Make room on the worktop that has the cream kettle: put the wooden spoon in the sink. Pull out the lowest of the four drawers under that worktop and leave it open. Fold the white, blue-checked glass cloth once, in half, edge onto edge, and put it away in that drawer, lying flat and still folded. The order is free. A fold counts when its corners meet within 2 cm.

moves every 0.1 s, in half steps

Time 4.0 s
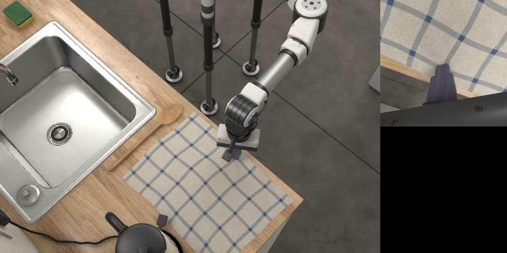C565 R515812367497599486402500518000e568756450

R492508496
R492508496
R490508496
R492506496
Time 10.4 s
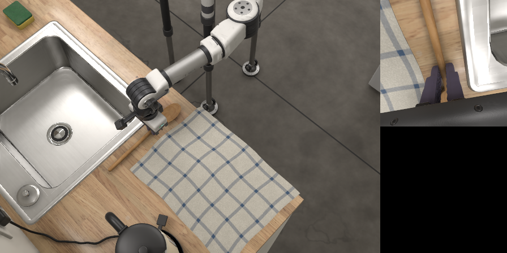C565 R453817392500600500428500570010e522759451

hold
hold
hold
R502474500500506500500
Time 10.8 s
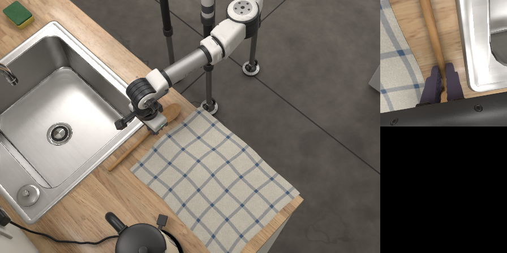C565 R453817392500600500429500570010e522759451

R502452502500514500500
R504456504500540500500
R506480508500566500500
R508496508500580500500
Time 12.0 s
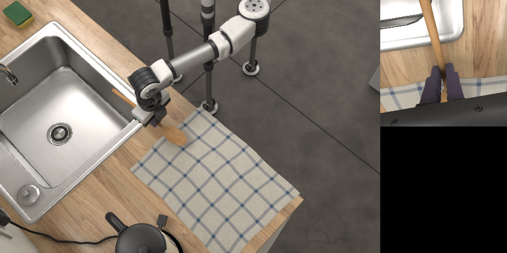C565 R456810396500600499570500571010e529756449

R500500504500584500500
R500500502502586500500
R500502500502586500500
R498502498500584500500
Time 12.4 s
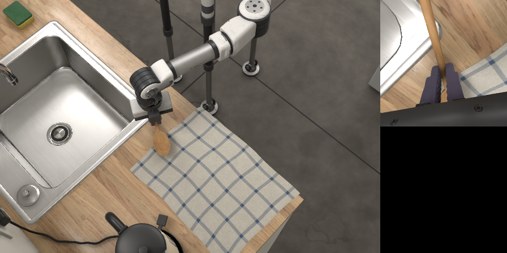C565 R456810396500600500598500518010e529756449

R496504498500584500500
R496504498500586500500
R496504498500584500500
R496504496500582500500
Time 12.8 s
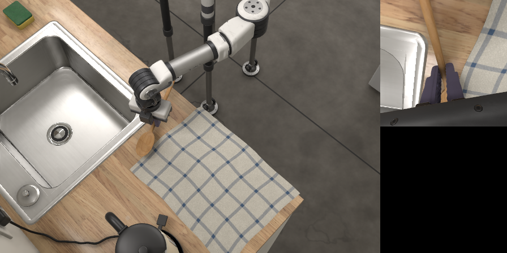C565 R455811395500600500591500459010e528757450

R496506496500574500500
R498514498500554500500
R500524498500532500500
R500528498500514500500
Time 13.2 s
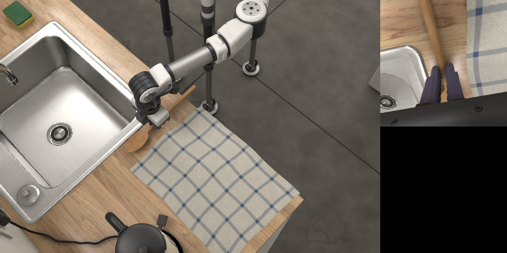C565 R455814395500600500572500430010e527759450

R500526500
R500516502
hold
hold
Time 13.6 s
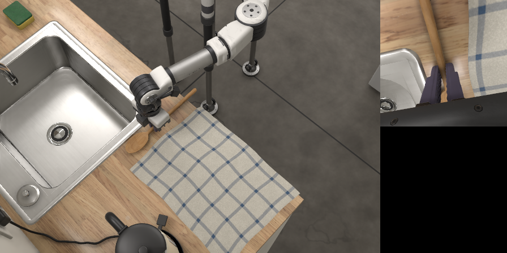C565 R455817395500600500571500430010e527760449

R500502500500500500518
hold
hold
hold
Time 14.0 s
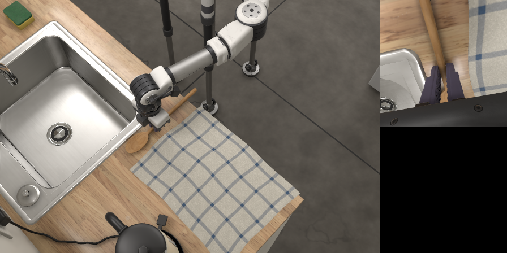C565 R455817395500600500571500430018e528760449

hold
hold
R500498500
hold
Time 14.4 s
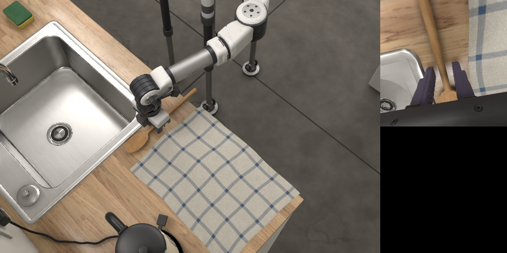C565 R455817395500600500571500430028e527760449

hold
hold
R500468500
R502436500500496500517
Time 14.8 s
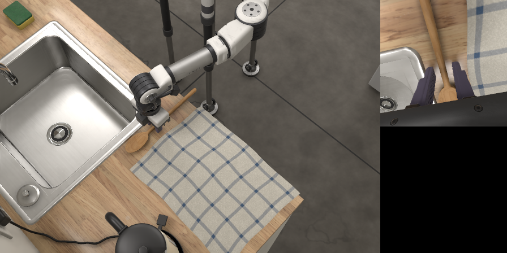C565 R455813395500600500571500430028e527759449

R510424506500474500500
R518436511500448500500
R527456513502430500500
R529474515502420500500
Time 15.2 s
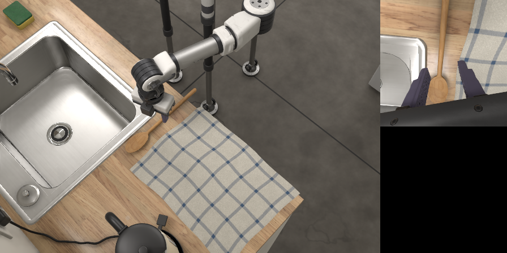C565 R459801397500600500593500462045e532752449

R531484515500416500500
R531484515500416500500
R531486517502416500500
R533488517502416500500
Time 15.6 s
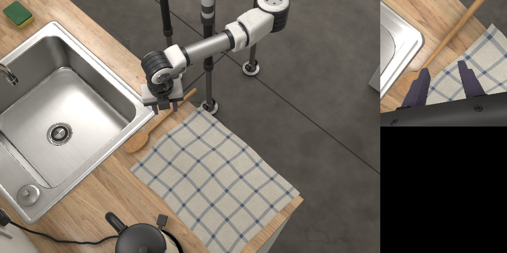C565 R465798400499600500598501522045e541750449

R537488518500416500500
R541488518500416500500
R545492520500414502500e558498502
R547494520500414504500e562500503
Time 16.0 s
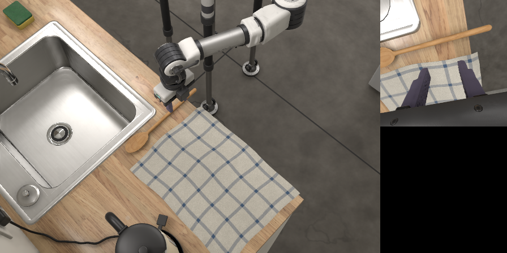C565 R474796404498600499567502574045e552747449

R549496520500416504500e562492507
R549496520500416504500
R549498522500416504500
R553500520502416504500
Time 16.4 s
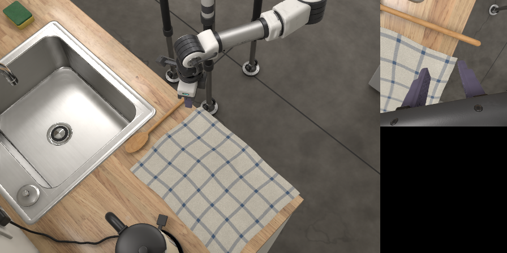C565 R484795409496600497513503599045e565745451

R557504520502416506500
R563508519500414506500
R569512519500416508500
R575516519500416510500
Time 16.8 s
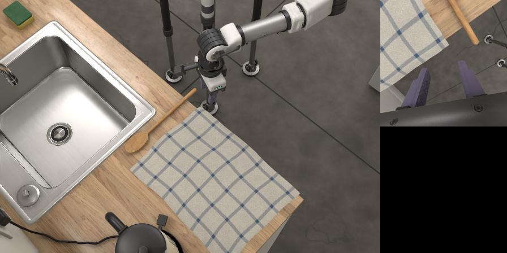C565 R498797412493600495454502589045e580743456

R581522517503416514500
R585526514501416514500
R587532512501418516500
R585538510501418518500
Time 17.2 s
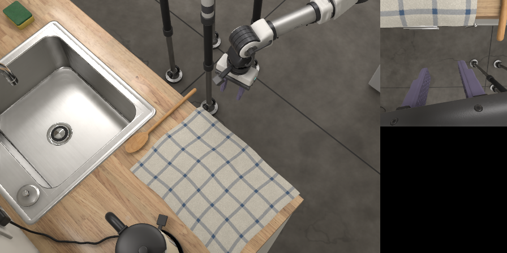C565 R515803415487599489412493547045e599744467

R582552502503422522500
R576566495501428526500e579556561
R563582485499440528500e568574555
R551590478499452532500e556582552
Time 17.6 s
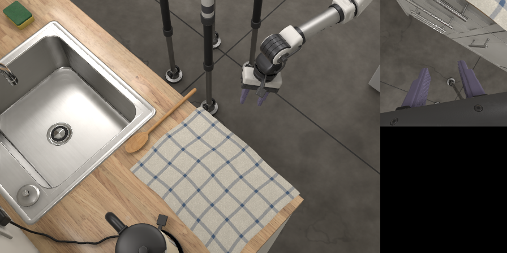C565 R530818413475595481403475501045e615754479

R543594472497460532500
R541596470495462532500
R539596468495464532500
R537596468495466534500
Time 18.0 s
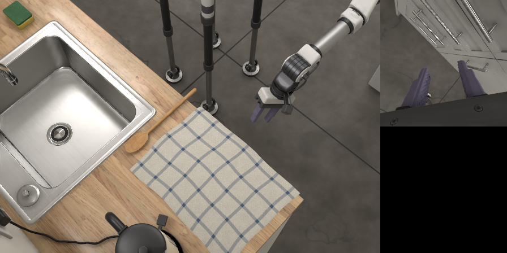C565 R538838407460587470415452477045e623773489

R531598469495468534500
R523600467495470532500
R511602466495476532500
R501602466493482532500
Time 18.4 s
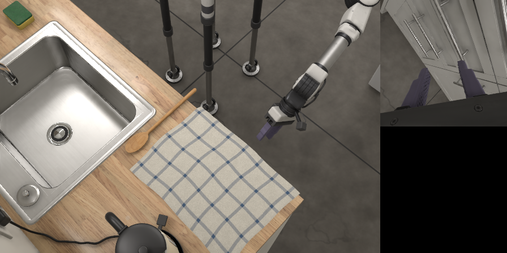C565 R542858400447574459435433464045e623795498

R487602467491486532500
R477600467489490530500
R469598467489494528500
R467596467489496528500
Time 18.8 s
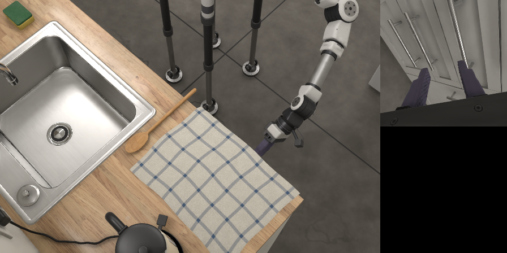C565 R537879393435558451454419465045e612817502

R467590469489496528500
R471582471489496524500
R477562479491498518500
R485542489495498512500
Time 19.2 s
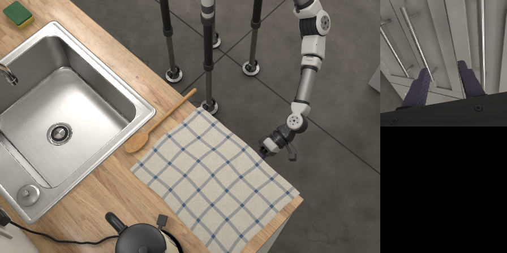C565 R532894388428544446469410469045e593835503

R494520494
R498506496498500502500
R500500498
hold
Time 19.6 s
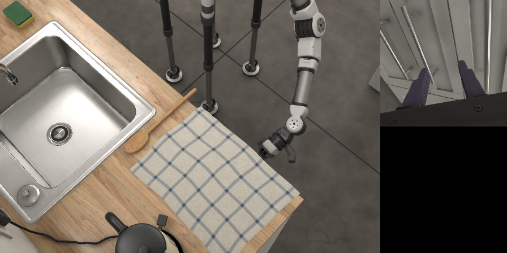C565 R531896388427542446470409470045e589837502

hold
hold
R500502500
R500512500e498512500
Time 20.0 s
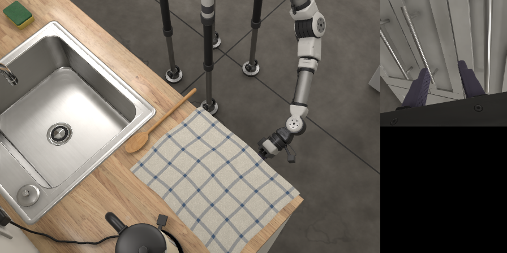C565 R531896388427542446470409470045e589837502

R500524500e498526500
R500538500e500538500
R500548500e498544500
R500554500e494548498
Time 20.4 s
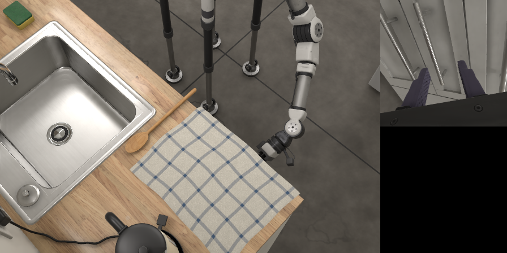C565 R531905388427542446470409470045e588844502

R500552500e494546498
R500546500e498544500
R500542500e500544500
R500544500e500544500
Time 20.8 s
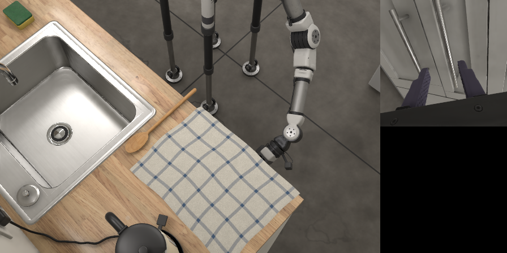C565 R531915388427542446470409470045e588853502

R500544500e500544500
R500544500e500544500
R500542500e502542500
R500540500e502542500
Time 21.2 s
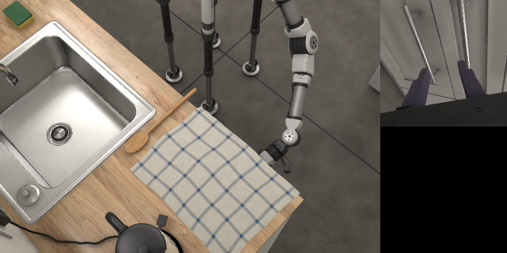C565 R531924388427542446470409470045e588862502

R500542500e502542500
R500542500e502544500
R500544500e500544500
R500542500e500544502
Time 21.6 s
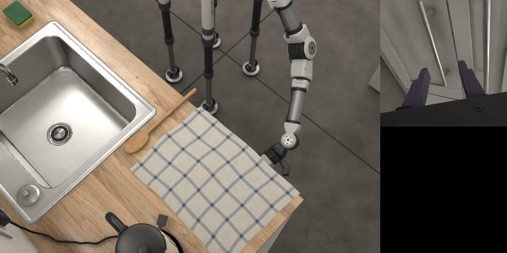C565 R531933388427542446470409470045e588871502

R500534500e506542502
R500520500e508530504
R500508500
hold
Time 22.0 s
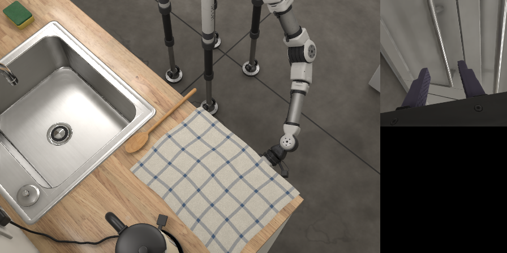C565 R531936388427542446470409470045e589877502

hold
hold
hold
R479512485500500500493
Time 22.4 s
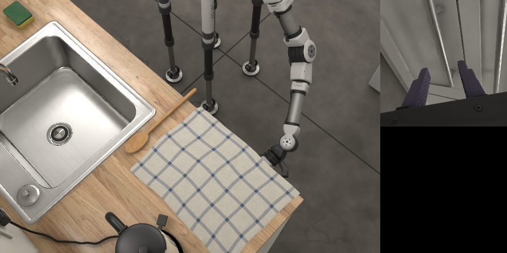C565 R531937388427542446470409470045e589877502

R459524470
R448528464
R456524466
R463522470
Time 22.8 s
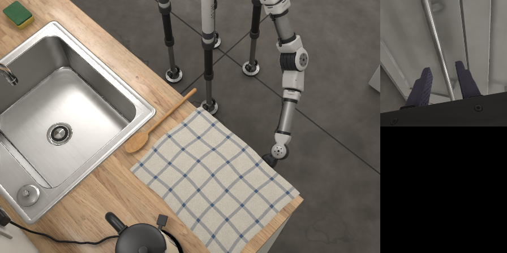C565 R521942380427542446470409470038e580877493

R467520475
R471516479
R477514483
R485508489
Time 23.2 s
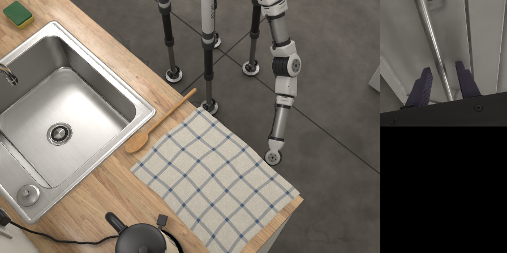C565 R516945376427542446470409470038e572875486

hold
hold
R502502500502500500462
R500502500
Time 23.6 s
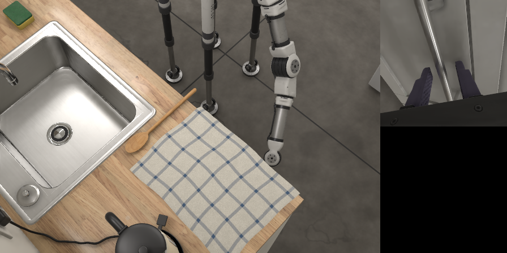C565 R516945376427542446470410469038e571875485

R500500500500500500500
hold
hold
hold
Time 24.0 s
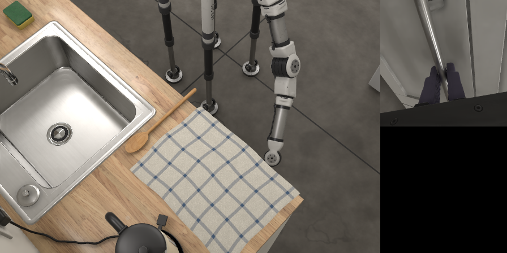C565 R516945376427542446470410470012e571875485

hold
hold
hold
hold
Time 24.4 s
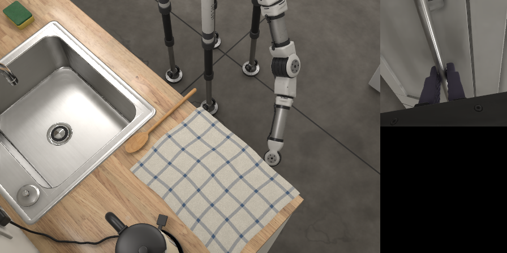C565 R516945376427542446470410470012e571875485

R509500512
R527500529
R548500550
R565500567
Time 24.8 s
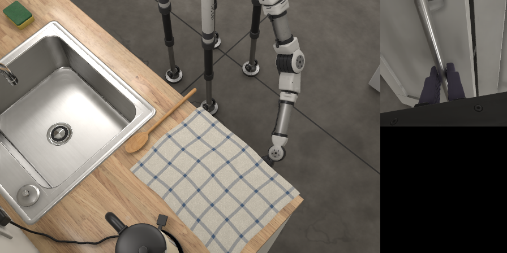C565 R522945383428543446470410470012e577877491

R569500573
R567500571
R567500571
R567500571
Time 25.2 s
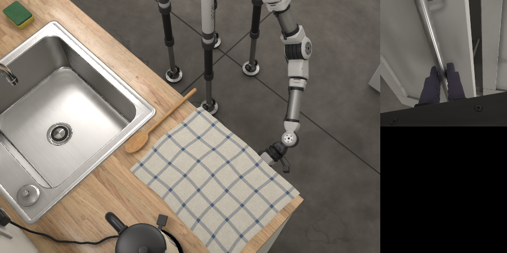C565 R536945397428542445470410470012e587881509

R567500571
R567500571
R567500573
R567500573
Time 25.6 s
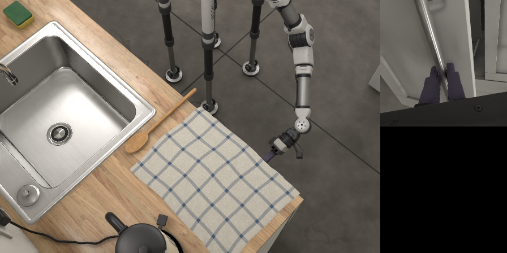C565 R551945412428542445470409470012e592883525

R567500573
R567500573
R567500573
R567500573502502502500
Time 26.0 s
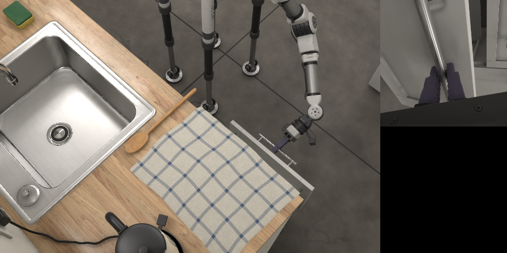C565 R565945426428542445470409470012e595882538

R565500571
R565500571
R565500573
R567500573
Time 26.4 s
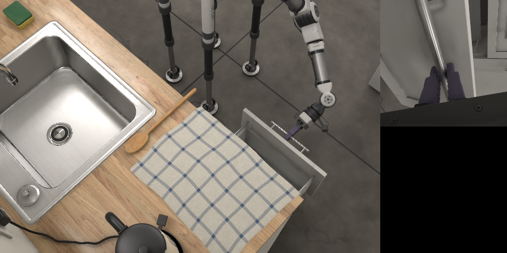C565 R579945440428542444470409470012e598879549

R565500573502502502500
R565500571
R561500567
R551500558
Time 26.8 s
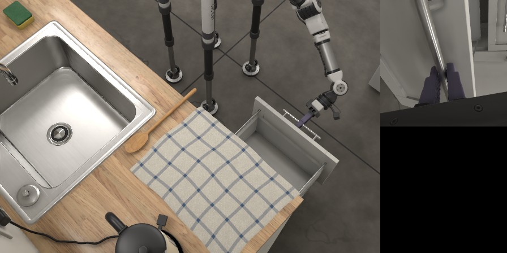C565 R593945454428542444470409470012e601875557

R538500544
R525500533502502502500
R515500521
hold
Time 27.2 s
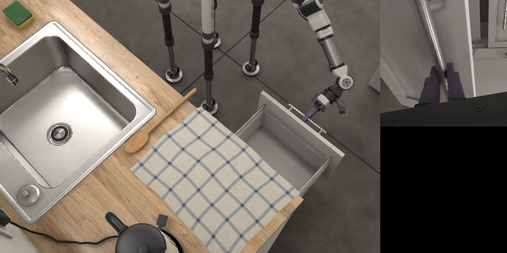C565 R598945459428541445470409471012e602874559

hold
hold
R500500500500500500500
hold
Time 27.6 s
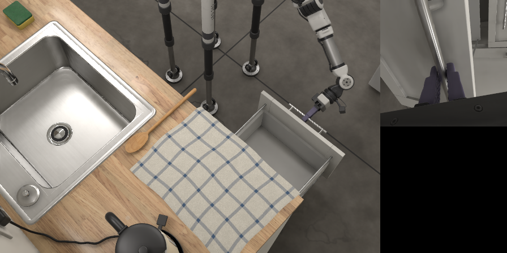C565 R598945460428541445470409471012e602874559

hold
hold
hold
hold
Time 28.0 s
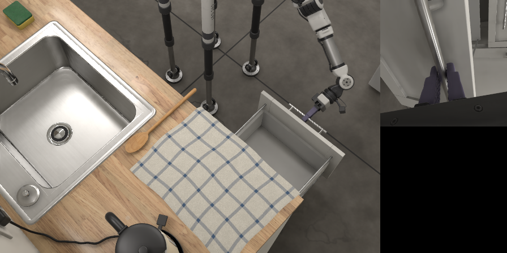C565 R598945460428541445470409471012e602874559

hold
hold
R500500500500500500528
hold
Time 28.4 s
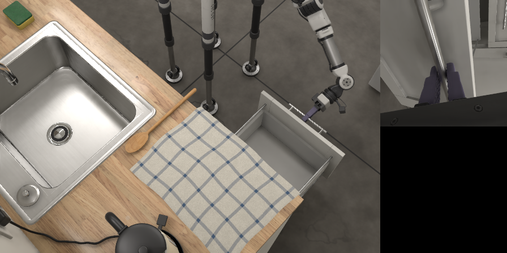C565 R598945460428541445470409471012e602874559

hold
hold
hold
hold
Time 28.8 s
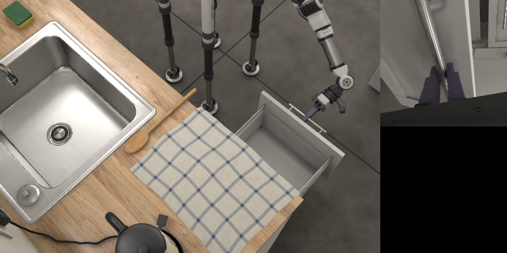C565 R598945460428541445470409471012e602874559

hold
hold
hold
hold
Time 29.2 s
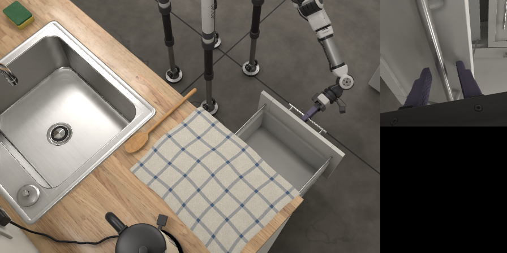C565 R598945460428541445470409471040e602874559

hold
hold
R517488515502502502500
R533474531
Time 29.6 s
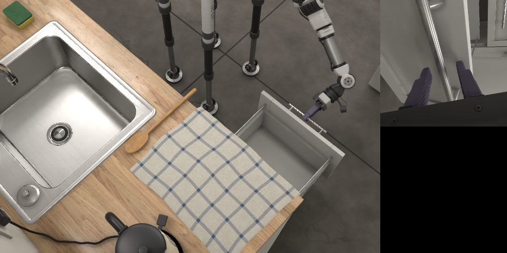C565 R600944462427541445471409470040e603873560

R538456534500500500500
R527442529
R511428522
R499422514
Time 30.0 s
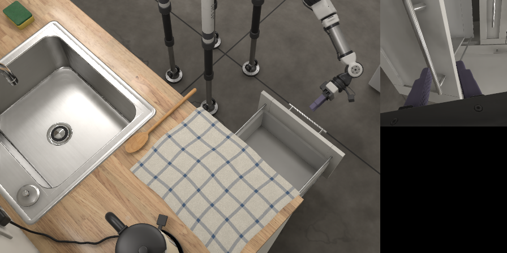C565 R605931467428542445471409470040e605867568

R494434506
R496456504
R498480502
hold
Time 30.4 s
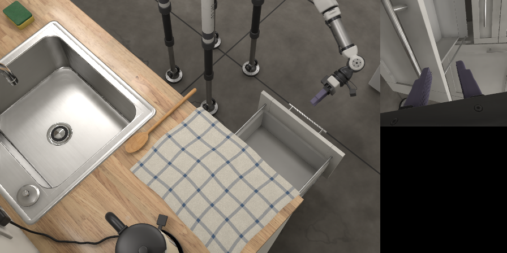C565 R604923468427542445471409470040e606863573

hold
hold
R500494500
R500482500e498486498
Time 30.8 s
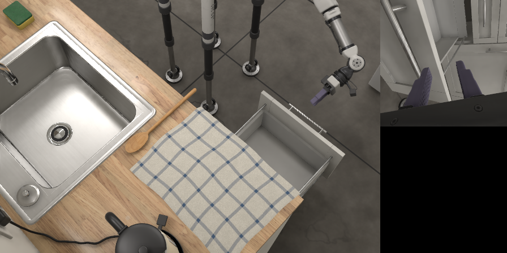C565 R604922468427541445471409470040e606863573

R500466500e496468498
R500456500e498456498
R500460500e500458498
R500470500e500468498
